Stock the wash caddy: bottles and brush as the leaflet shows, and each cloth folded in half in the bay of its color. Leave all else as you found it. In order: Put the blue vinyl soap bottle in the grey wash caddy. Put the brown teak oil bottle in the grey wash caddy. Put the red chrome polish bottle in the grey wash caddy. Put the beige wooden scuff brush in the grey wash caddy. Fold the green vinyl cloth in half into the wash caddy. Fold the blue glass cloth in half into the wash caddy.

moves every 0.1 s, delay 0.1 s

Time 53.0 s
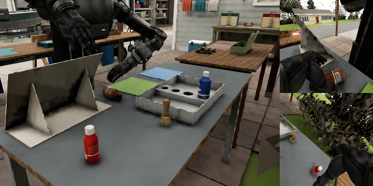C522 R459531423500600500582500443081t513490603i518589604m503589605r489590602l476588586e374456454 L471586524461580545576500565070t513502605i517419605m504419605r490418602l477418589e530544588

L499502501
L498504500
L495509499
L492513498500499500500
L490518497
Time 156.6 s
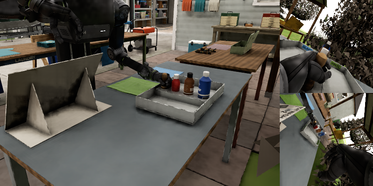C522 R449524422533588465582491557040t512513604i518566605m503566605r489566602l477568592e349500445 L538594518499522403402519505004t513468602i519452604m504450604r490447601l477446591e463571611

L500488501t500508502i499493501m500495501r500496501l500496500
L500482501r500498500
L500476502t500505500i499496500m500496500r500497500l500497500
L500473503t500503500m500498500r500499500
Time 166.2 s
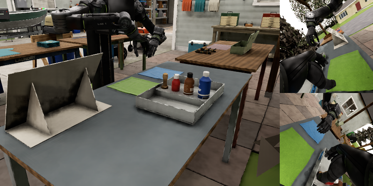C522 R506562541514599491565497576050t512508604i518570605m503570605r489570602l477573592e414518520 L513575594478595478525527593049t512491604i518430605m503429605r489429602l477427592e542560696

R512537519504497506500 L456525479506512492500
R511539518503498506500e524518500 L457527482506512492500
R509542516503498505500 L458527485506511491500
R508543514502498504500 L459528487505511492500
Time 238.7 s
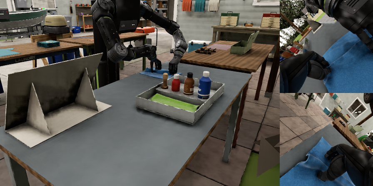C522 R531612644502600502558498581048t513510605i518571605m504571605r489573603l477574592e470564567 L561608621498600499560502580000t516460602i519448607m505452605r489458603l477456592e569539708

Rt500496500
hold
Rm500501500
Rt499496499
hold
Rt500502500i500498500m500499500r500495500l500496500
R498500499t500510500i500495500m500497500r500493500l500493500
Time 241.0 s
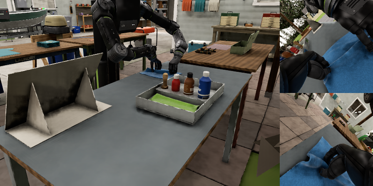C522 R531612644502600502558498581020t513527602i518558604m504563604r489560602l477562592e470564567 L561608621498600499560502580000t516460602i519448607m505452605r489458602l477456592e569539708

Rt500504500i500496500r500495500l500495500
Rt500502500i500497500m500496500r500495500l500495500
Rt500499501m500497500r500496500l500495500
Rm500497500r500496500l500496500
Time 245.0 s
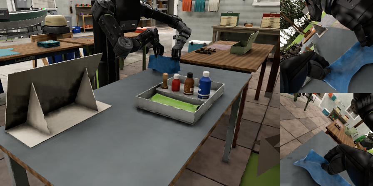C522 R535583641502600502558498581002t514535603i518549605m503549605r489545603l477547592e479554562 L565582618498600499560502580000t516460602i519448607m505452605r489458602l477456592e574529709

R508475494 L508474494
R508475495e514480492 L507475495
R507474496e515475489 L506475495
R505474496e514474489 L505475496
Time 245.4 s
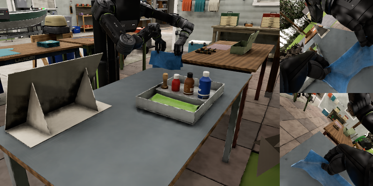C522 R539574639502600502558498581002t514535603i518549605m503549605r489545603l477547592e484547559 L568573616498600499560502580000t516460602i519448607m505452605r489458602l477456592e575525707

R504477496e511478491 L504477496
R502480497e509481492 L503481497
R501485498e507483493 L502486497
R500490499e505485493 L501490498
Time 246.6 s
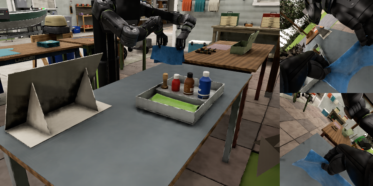C522 R540566638502600502558498581002t514535603i518549605m503549605r489545603l477547592e489538556 L570565614498600499560502580000t516460602i519448607m505452605r489458602l477456592e576522706

hold
hold
hold
hold
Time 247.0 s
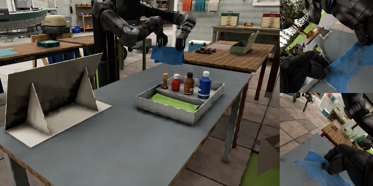C522 R540566638502600502558498581002t514535603i518549605m503549605r489545603l477547592e489538556 L570565614498600499560502580000t516460602i519448607m505452605r489458602l477456592e576522706

hold
B506499493
B517498481
B529497468
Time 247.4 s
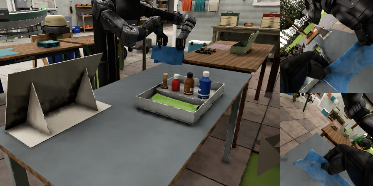C522 R540566636502600501559498581002t514535603i518549605m503549605r489545603l477547592e489538555 L570565613499600498561502579000t516460601i519448607m505452605r489458602l477456592e577522705

R502501496501500500500 B539495457
B547494449
Rl500499500 B551493445
Lm499512494 B550493445
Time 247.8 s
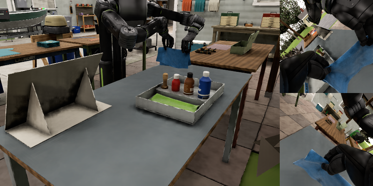C522 R551566610502600502570497571002t514535603i518549605m503549605r489545603l477546592e487538538 L577565583498600499572502570000t517460601i519448607m505452605r489458602l477456592e597522672

B546493448
R496498502 B540494455
Li497529486 B531496466
B519498480
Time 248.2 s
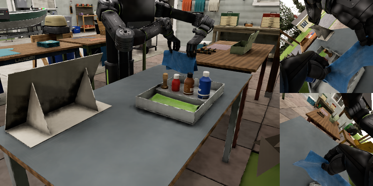C522 R555566587502600502579497562002t513535603i518549605m503549605r489545603l477546592e483538523 L578565556498600500580502560000t516459601i519447607m503453605r489458602l477456592e609522643

hold
hold
hold
hold
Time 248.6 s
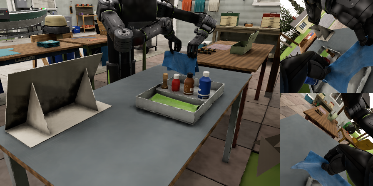C522 R556566585502600501579497561002t513535603i518549605m503549605r489545603l477546592e483538522 L577565554498600499581502559000t516459601i518447607m503453605r489458602l477456592e611522639

hold
hold
hold
hold
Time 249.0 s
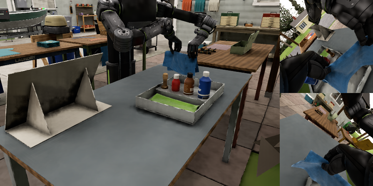C522 R556566585502600502579497561002t513535603i518549605m503549605r489545603l477546592e483538522 L578565554498600500581502559000t516459601i518447607m503453605r489458602l477456592e610522639

hold
hold
hold
hold
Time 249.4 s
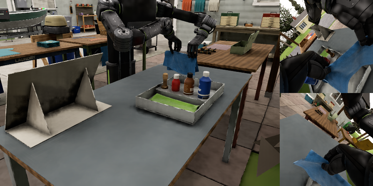C522 R556566585502600501579497561002t513535603i518549605m503549605r489545603l477546592e483538522 L578565554498600499581502559000t516459601i518447607m503453605r489458602l477456592e610522639

hold
hold
hold
hold
hold
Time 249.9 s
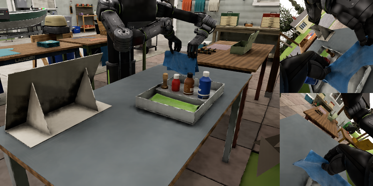C522 R556566585502600501579497561002t513535603i518549605m503549605r489545603l477546592e483538522 L578565554498600499581502559000t516459601i518447607m503453605r489458602l477456592e610522639

hold
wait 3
R502499499500499500500 L503499501500499500500
R506499498500498500500 L508499501500498500500
R512499496500496500500 L517499500500495500500
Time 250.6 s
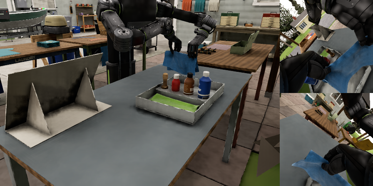C522 R557566585502600502579497561002t513535603i518549605m503549605r489545603l477546592e483538522 L579565554498600499580502559000t516459601i518447607m503453605r489458602l477456592e610522640

R518499495500494500500 L524499500500493499500
R523499493499492500500 L533498499501491499500
R527499492499491500500 L538497499501491499500
R528499492499491500500 L538498499501490499500
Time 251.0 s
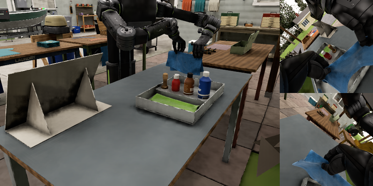C522 R563566583502600501575498567002t514535603i518549605m503549605r489545603l477546592e486536523 L587565554498600500576501565000t516460601i518448607m503453605r489458602l477456592e611521641

R527500493500492500500 L535499500500491499500
R525500494500492500500 L531501500500491499500
R523501494499493500500 L528503500500492499500
R521502494499494500500 L526503500500493499500
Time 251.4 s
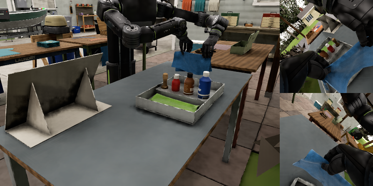C522 R572566581501600501568499574002t514535603i518549605m503549605r489545603l477546592e493534526 L599565554499600500569501573000t516460602i518448607m503453605r489458602l477456592e611521643

R519502494499495500500 L523503500500494499500
R516502495500496499500 L520502500500496499500
R514502496500497499500 L517502499500497499500
R510503497 L513503499500498499500
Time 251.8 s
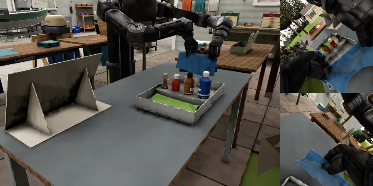C522 R579567579500600501563499578002t514535603i518549605m503549605r489545603l477546592e499533529 L608566554499600500564500577000t516460602i518448607m503453605r489458602l477456592e611521643

R507505496 L510504498
R505512496 L507511498
R504519496 L504517497
R503526496500501500500 L502525497e497509491
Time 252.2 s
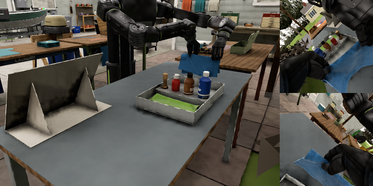C522 R582570577501600501562499578002t514535603i518549605m503549605r489545603l477546592e500533531 L611568553499600500563500578000t516460602i518448607m503453605r489458602l477456592e611521642

R501528496 L501529496500501499500e496510490
R498526494 L498527494e496509488
R495522492499501500500 L494523492
R490516487 L488517487
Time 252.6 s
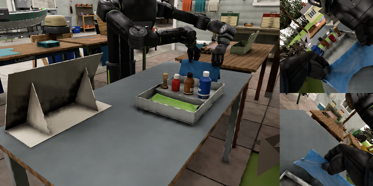C522 R583579576500600501563499578002t514535603i518549605m503549605r489545603l477546592e500537533 L612577551500600500564500577000t516460602i518448607m503453605r489458602l477456592e610524640

R486512482 L483513482
R482510478 L481510477
R481511475 L480509475500500500500
R481512476 L481511475
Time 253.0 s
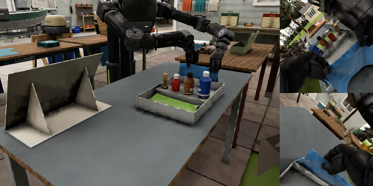C522 R578584569500600500564500577002t514535603i518549605m503549605r489545603l477546592e494540529 L606583544500600501564500577000t516460602i518448607m503453605r489458602l477456592e607528632

R482513478499500501500 L483513476499500501500
R482514479497500502500 L484514478497500502500
R482514479496500503500 L484514480496500503500
R483514480495500504500 L484514482495500503500
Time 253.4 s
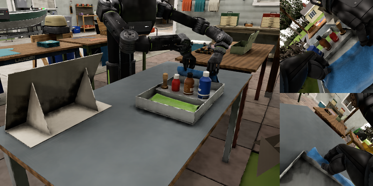C522 R572589561499600498564502577002t514535603i518549605m503549605r489545603l477546592e488541527 L601587536497600499564503577000t516460602i518448607m503453605r489458602l477456592e604531625

R484514481495500504500e493497494 L485515482495500503500
R486515482495500504500e495497495 L486516482495500503500
R487516482495500504500i499491497 L486517482495500504500
R488517483495500504500 L487518483494499504500
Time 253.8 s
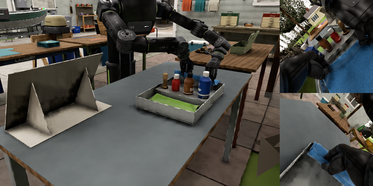C522 R568594555494600493563509577002t514535603i518549605m503549605r489545603l477546592e485541525 L597593530493600493564509576000t516459601i518448607m503453605r489458602l477456592e600536620

R489517484495500505500 L488519484494499504500
R489515486495500504500m500496498r500499500 L490517486495500503500
R491512489496500504500 L491515489496500503500
R492509492 L493511493497500502500
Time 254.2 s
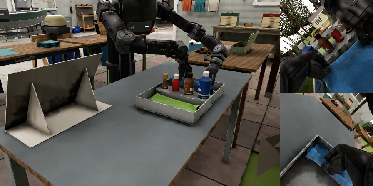C522 R565599550490599488563516576002t514534603i518549605m503548604r489545603l477546592e485541524 L594598525489599488563516576000t516459601i518447607m503453605r489458602l477456592e596539617

R494506495498500502500 L494507496
hold
R498501500
hold
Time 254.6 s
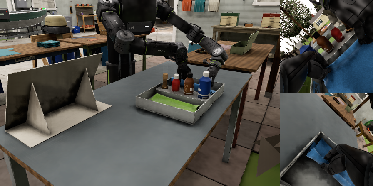C522 R563601548488598486562519576002t514534603i518549605m503548604r489544603l477546592e484541524 L592601523488598486563518576000t516459601i518447607m503453605r489458602l477456592e594542614

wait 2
R499500500 L499500500
R499501499 L498501499499500500500
R498503498 L497503498
R498505496 L497504496499500501500
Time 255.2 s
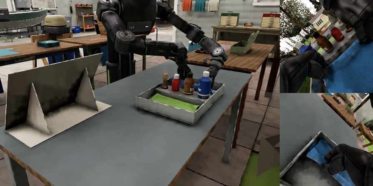C522 R563601548488598486562519576002t514534603i518549605m503548604r489544603l477546592e484541524 L592601523488598486563519576000t516459601i518447607m503453605r489458602l477456592e593542614

R497508494 L496507495
R496509492499500500500 L496508494
R495510491 L495509493
R494510492 L495509492499500500500
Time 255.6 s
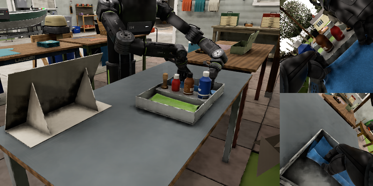C522 R563603546488598486562519576002t514534603i518549605m503548604r489544603l477546592e484542525 L591603522487598485563520575000t516459601i518447607m503453605r489458602l477456592e591543611

R495509493 L495508492
R496508494499500500500 L496507493499500500500
R497506496 L497505495
R498505498
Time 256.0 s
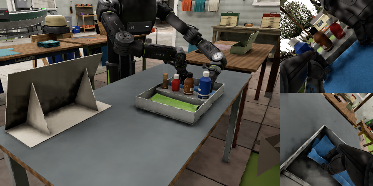C522 R561607543488598485562519576002t514534603i518549605m503548604r489544603l477546592e483543525 L590606519486598484563521575000t516459601i518447607m503453605r489458602l477456592e587543607

hold
L498499500
hold
hold
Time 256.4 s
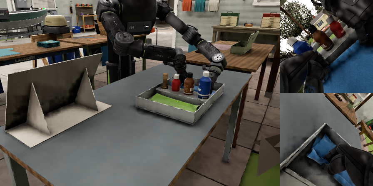C522 R561608543488598484562520576002t514534603i518549605m503548604r489544603l477546592e483543525 L590607518486598484563521575000t516459601i518447607m503453605r489458602l477456592e586543605

hold
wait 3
L499498503
hold
L499499503500500501500
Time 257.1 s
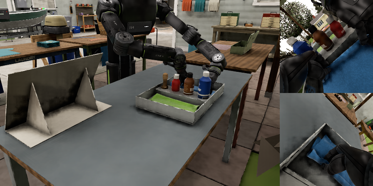C522 R561608543488598484562520576002t514534603i518549605m503548604r489544603l477546592e483543525 L590607518487598484563521575000t516459601i518447607m503453605r489458602l477456592e586543605

L498499502
L498499501
hold
hold
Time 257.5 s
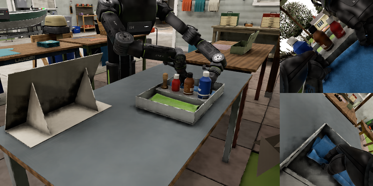C522 R561608543488598484562520576002t514534603i518549605m503548604r489544603l477546592e483543525 L590607518486598484562521575000t516459601i518447607m503453605r489458602l477456592e586543605

hold
Rt501511496m500497499
Rt500509497i500493498
R498499500t500508497m500498499r500501499l500501500
Rt500502499i500497499m501500500r500503500l499504500
R497499499t499493501i500504500m500505501r500508500l499509500
R497499498t499490501i500506500m500506500r500508500l500507500
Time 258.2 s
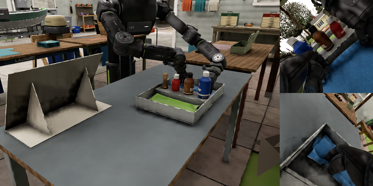C522 R561608542488598484562520576003t514533603i518549605m503549605r489546602l477548592e482543525 L590607518486598484562521575000t516459601i518447607m503453605r489458602l477456592e586543605

R497499498t499490501i500506500m500506500r500508500l500506500
R497499497t499492500i500506500m500506500r500507500l500507500
R497498497t500495500r500505500
R497498497t500495500i500505500m500505500r500506500l500506500
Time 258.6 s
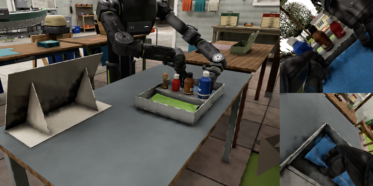C522 R560608541488598484562520576023t512521604i518557605m503557605r489557602l476559592e481543524 L590607518486598484562521575000t516459601i518447607m503453605r489458602l477456592e586543605

Rr500504500
hold
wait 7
R499498502
R499496502
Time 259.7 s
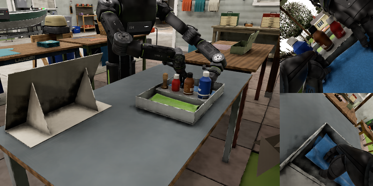C522 R560608541488598484562520576029t512518604i518560605m503560605r489561602l476562592e481543524 L590607518486598484562521575000t516459601i518447607m503453605r489458602l477456592e586543605

R500492503
R500489503
R501488505
R501489508501499500500
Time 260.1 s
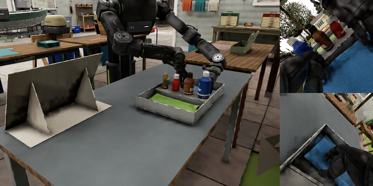C522 R560606541488598484562520576030t512518604i518560605m503560605r489561602l476562592e481542524 L590607518486598484562521575000t516459601i518447607m503453605r489458602l477456592e586543605

R503491510
R505494511502499499500
R507496513503498497500
R507498515505498496500
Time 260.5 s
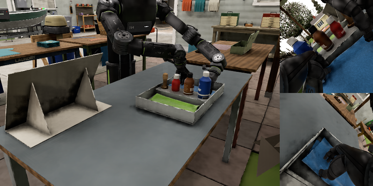C522 R561603544488598486562519577030t512518604i518560605m503560605r489561602l476562592e482542524 L590607518486598484562521575000t516459601i518447607m503453605r489458602l477456592e586543605

R506498515505498496500
R505498514505498496500
R504498510
R503499507502499498500
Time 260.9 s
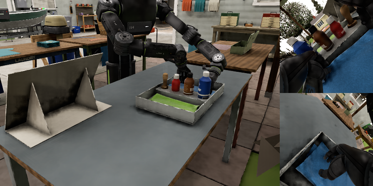C522 R564602549493599491560512579030t512518604i518560605m503560605r489561602l476562592e483544525 L590607518486598484562521575000t516459601i518447607m503453605r489458602l477456592e586543605

hold
R500499502501500499500
hold
R499499501
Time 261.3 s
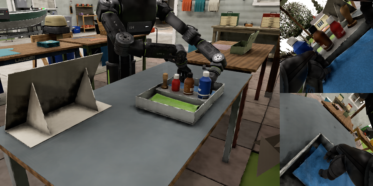C522 R565602550494600492560510579030t512518604i518560605m503560605r489561602l476562592e483544526 L590607518486598484562521575000t516459601i518447607m503453605r489458602l477456592e586543605

hold
hold
R500500501500502500500
R500500500501505499500
R500501500501509498500e495501498
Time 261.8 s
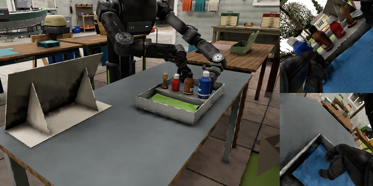C522 R565602550494600493561509579030t512518604i518560605m503560605r489561602l476562592e483544526 L590607518486598484562521575000t516459601i518447607m503453605r489458602l477456592e586543605

R500502500502513497500
R499505501503516497500
R499507501503517497500
R499508500503515497500
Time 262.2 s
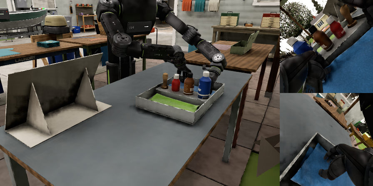C522 R565604551496600496574505567030t512518604i518560605m503560605r489561602l476562592e479546525 L590607518486598484562521575000t516459601i518447607m503453605r489458602l477456592e586543605

R500508500502512498500
R499508500501508498500
R500508501501505499500
R499507501
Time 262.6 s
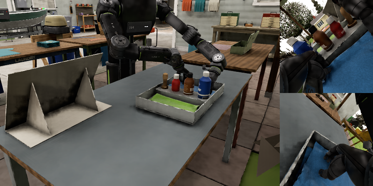C522 R565606550498600498581502559030t512518604i518560605m503560605r489561602l476562592e477548526 L590607518486598484562521575000t516459601i518447607m503453605r489458602l477456592e586543605

R499507501
R499505501
R499504501
hold
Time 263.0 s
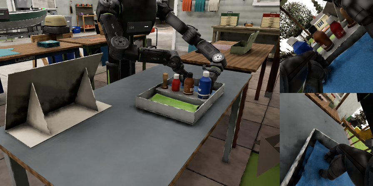C522 R565609551498600499581502558030t512518604i518560605m503560605r489561602l476562592e477549527 L590607518486598484562521575000t516459601i518447607m503453605r489458602l477456592e586543605

hold
Rm500501501
hold
Ri499501501
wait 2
R499499500
R498499499499499500500
R497499498499498501500
R495500497499496501500i501500500
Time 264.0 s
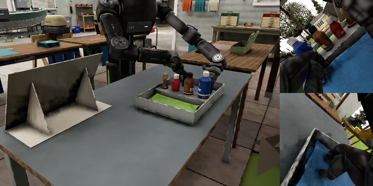C522 R565609550498600499581502559030t512518604i517561606m503561606r489561602l476562592e477549526 L590607518486598484562521575000t516459601i518447607m503453605r489458602l477456592e586543605

R494500497499496501500
R494500496499496501500
R494500496498495501500
R494500496498495502500i500500499
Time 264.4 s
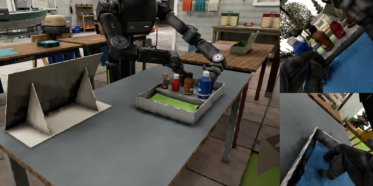C522 R564609549497600498579503562030t512518604i518561606m503561606r489561602l476562592e476549526 L590607518486598484562521575000t516459601i518447607m503453605r489458602l477456592e586543605

R493500497498495502500
R493500497499496502500
R493500497499496501500
R494499496499496501500i500499500m500500499
